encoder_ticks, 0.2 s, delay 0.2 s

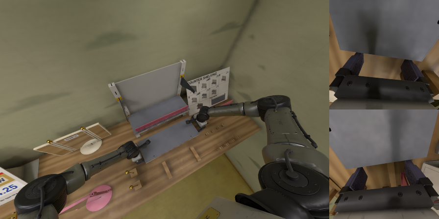R joints 42 68 -89 93 70 -46 -51, 365 -451 39, 1 7 -100, 99 -14 0, 94. L joints 69 12 -123 84 70 -49 -14, 431 29 36, -1 -7 -100, -99 14 0, 94. Torso joints 484. Head -35 58. Camera 216 -40 839, 43 -30 -85, -57 -82 0
2527,2824,1034,3104,2843,1530,1466,94,2836,2190,649,3005,2847,1491,1891,94,484,1651,2708

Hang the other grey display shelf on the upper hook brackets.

2520,2813,1032,3089,2840,1539,1466,94,2824,2183,649,2984,2847,1498,1882,94,484,1652,2708
